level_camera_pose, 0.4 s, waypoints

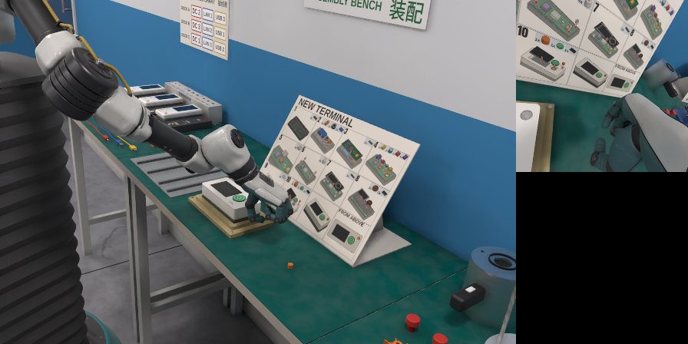R 53 573 991, 0 100 1, 100 0 3, 8, tips 17 31 107, 18 63 108, 7 44 74, -10 40 66, -21 39 59. Base. Camera 625, 2 41 91, 100 -5 0
R513643498500600501600500503008t500500500i500500500m500500500r500500500l500500500 B500500500

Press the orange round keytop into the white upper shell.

R525650477500600500597500474012t500497500i499502500
